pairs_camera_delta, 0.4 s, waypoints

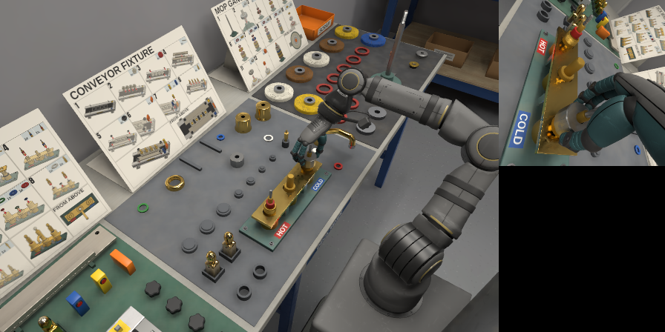R 153 -22 973, 0 70 72, -90 32 -31, 35, tips 12 15 105, 20 63 106, 5 63 106. Base. Camera 779, -1 -69 -72

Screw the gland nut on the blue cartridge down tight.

position x=+0 y=+0 z=+0 rotation rx=+0.3 ry=-2.7 rz=-2.9 grip=-18 thumb thumb_x=+4 thumb_y=+39 thumb_z=-16 index index_x=-2 index_y=-21 index_z=-6 middle middle_x=+0 middle_y=-20 middle_z=-8 | base forward=+0 left=+0 turn_left=+0.0
